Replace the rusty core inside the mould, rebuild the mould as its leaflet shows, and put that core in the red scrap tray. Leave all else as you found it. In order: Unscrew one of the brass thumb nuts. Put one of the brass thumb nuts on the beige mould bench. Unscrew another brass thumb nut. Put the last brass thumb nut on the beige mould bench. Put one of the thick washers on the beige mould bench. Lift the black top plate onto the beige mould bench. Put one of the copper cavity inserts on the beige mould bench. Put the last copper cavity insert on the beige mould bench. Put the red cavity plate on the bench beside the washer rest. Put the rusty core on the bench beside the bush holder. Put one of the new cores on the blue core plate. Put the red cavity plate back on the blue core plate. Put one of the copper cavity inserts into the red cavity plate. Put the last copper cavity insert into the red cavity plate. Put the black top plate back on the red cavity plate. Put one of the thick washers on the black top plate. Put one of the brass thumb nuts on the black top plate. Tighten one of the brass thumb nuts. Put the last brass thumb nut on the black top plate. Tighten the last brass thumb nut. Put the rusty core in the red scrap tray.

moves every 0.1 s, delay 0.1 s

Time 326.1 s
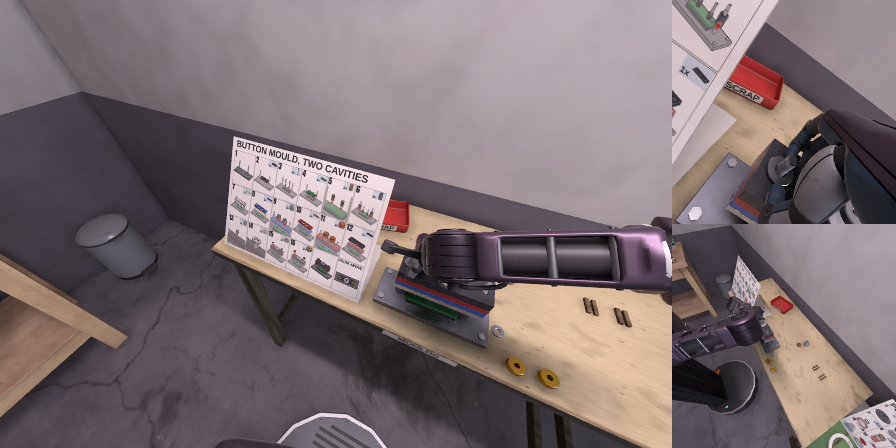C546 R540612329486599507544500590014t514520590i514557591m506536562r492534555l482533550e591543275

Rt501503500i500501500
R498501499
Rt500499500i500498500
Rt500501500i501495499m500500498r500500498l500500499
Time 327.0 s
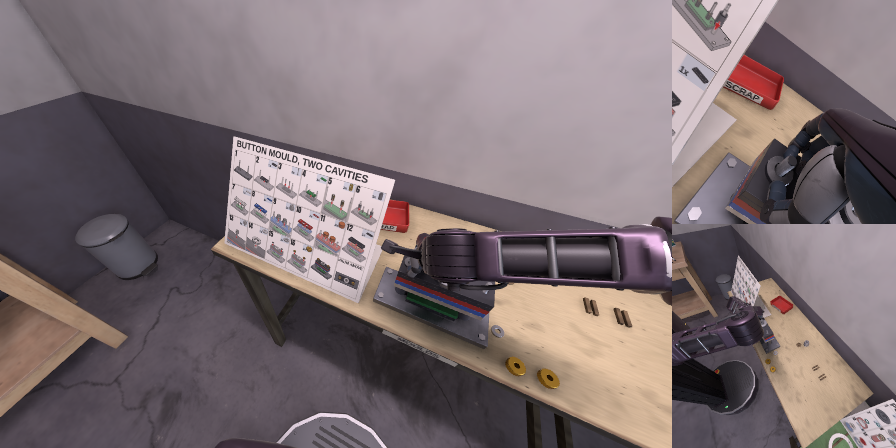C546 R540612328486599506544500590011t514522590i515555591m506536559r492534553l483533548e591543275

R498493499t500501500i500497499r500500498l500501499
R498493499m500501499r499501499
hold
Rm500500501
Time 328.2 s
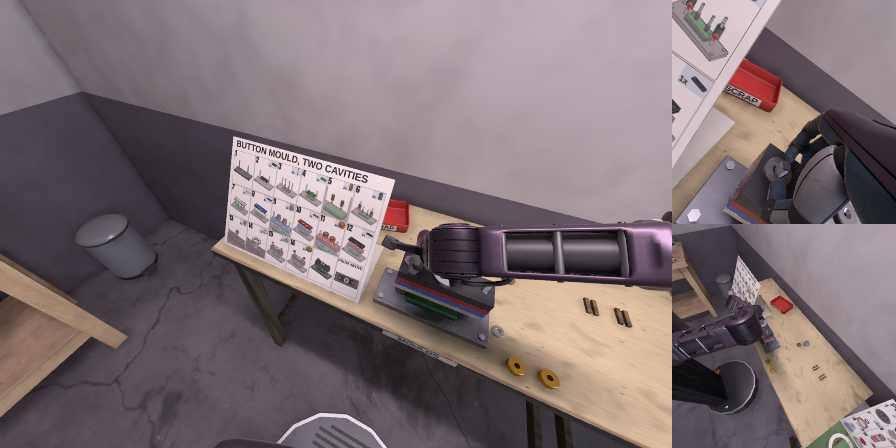C546 R540609328486599507544500590011t514523591i514556592m506537557r491535551l482534546e591541274

hold
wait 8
R498499500
R498497500
R498496500
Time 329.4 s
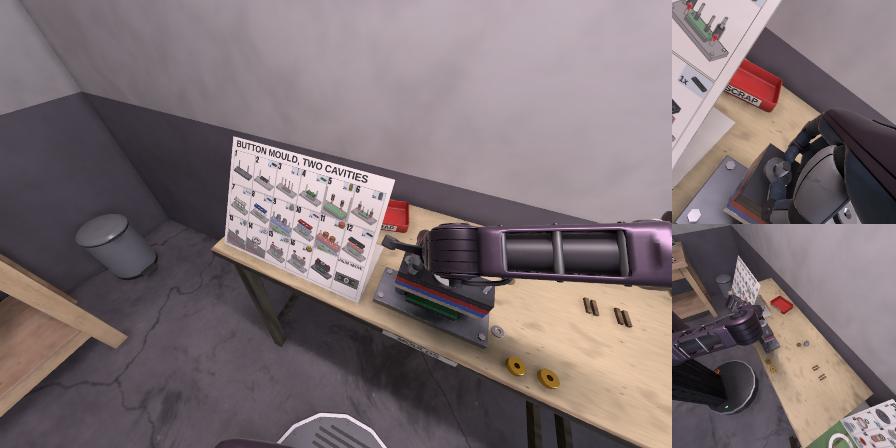C546 R540609328486599506544500590011t514523591i514556592m506537557r491535551l482534546e591541274

R499496500
hold
hold
R499499499
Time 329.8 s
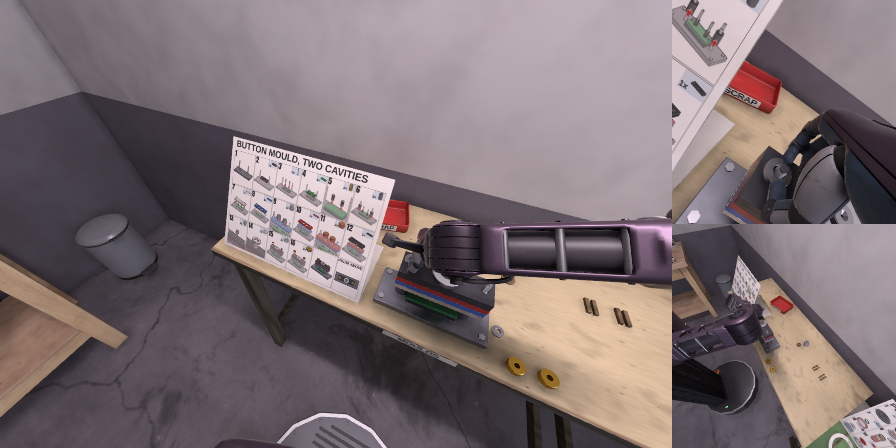C546 R540608329486599507544500590011t514522591i514555592m506537557r491535551l482534546e591541274

hold
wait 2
R498503500
R499506499
R499508499
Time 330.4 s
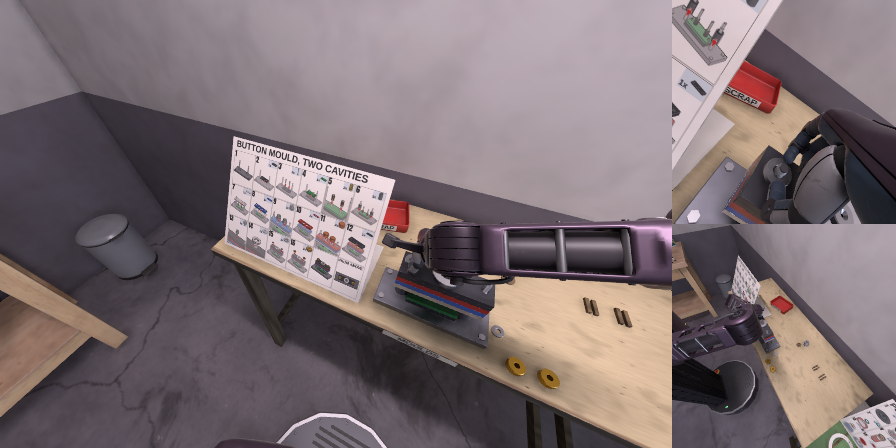C546 R540608329486599507544500590011t514522591i514555592m506537557r491535551l482534546e591541274

R498506499
R498504500
hold
hold
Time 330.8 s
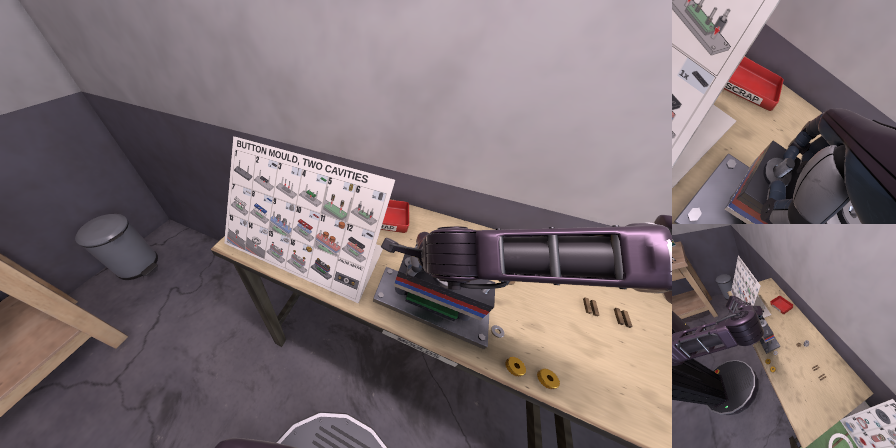C546 R540611328486599506544500590011t514522591i514555592m506537557r491535551l482534546e591542274

hold
Ri500498499
Rt500500501i500499500
Rt500498500i500502500
Rt499495501i499505500
Rt499493500i499508500m500500501r500500501l500500501
Rm500500503r500500502l500499502
Rt500498499m500500504l500499502
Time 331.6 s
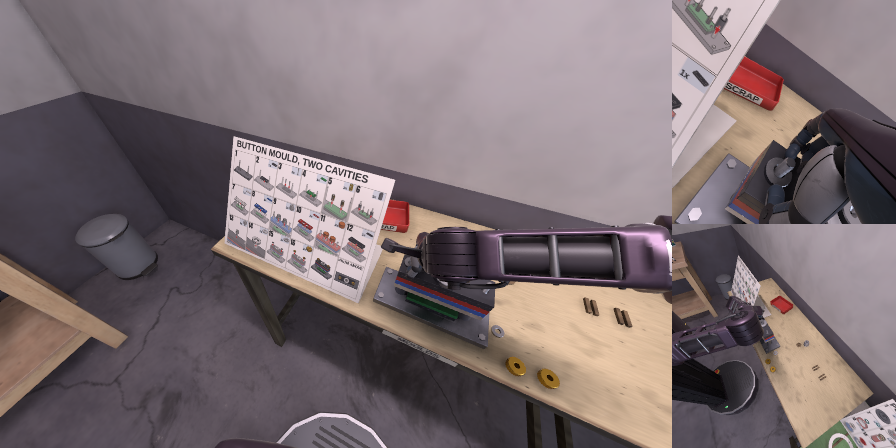C546 R540611328486599507544500590018t513518591i514560592m506537557r491535551l482534546e591543274

Rm500500504r500500502l500499502
R498499500500500498500
R498499500498500494500r500500502l500500502e490490507
R498500500496500491500e482482512
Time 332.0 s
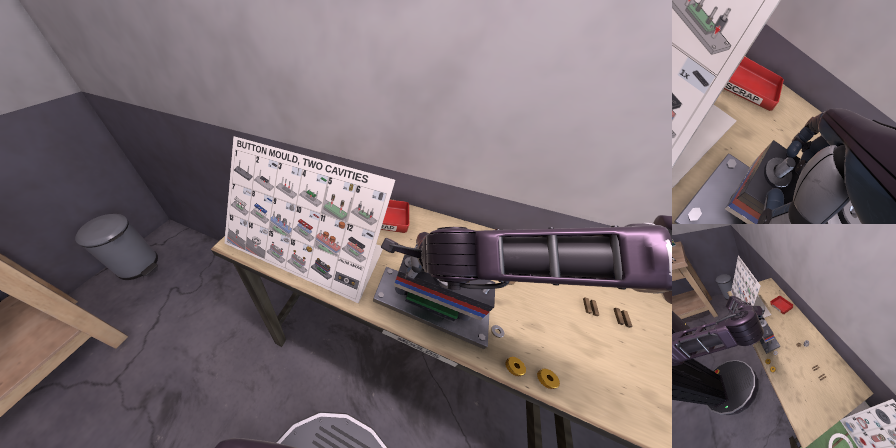C546 R540611328486599507544500590022t513516590i513564592m506536562r491535553l482532549e591542275

R498500500495500489500e476476513
R498500499496500491500r500499501e479480510
R499500499
hold
